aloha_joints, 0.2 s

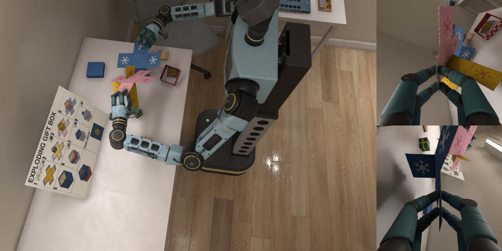R joints 15 40 -23 74 131 -55 -94, 550 -196 923, 47 87 -14, 14 9 99, 0, tips 19 -4 130, 19 6 131, -19 5 131, -19 -5 131. L joints 30 34 -21 75 120 -74 -63, 550 138 1029, 15 -98 -13, -35 7 -93, 0, tips 19 3 129, 19 -7 131, -19 -5 130, -19 5 130. Torso joints 753. Base. Camera 220 677 2118, 3 -37 -93, -99 -13 2
[0.527, 0.592, -0.375, 1.304, 2.093, -1.287, -1.097, 0.00, 0.019, 0.003, 0.129, 0.019, -0.007, 0.131, -0.019, -0.005, 0.130, -0.019, 0.005, 0.130, 0.259, 0.691, -0.394, 1.293, 2.290, -0.954, -1.645, 0.00, 0.019, -0.004, 0.130, 0.019, 0.006, 0.131, -0.019, 0.005, 0.131, -0.019, -0.005, 0.131, 0.753, 0.000, 0.000, 0.000]

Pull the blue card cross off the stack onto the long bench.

[0.527, 0.592, -0.374, 1.304, 2.094, -1.288, -1.097, 0.00, 0.018, -0.018, 0.115, 0.019, 0.029, 0.103, -0.019, 0.029, 0.103, -0.019, -0.027, 0.106, 0.289, 0.668, -0.403, 1.249, 2.275, -0.971, -1.681, 0.00, 0.018, 0.023, 0.111, 0.019, -0.032, 0.098, -0.019, -0.035, 0.096, -0.019, 0.035, 0.097, 0.753, 0.000, 0.000, 0.000]
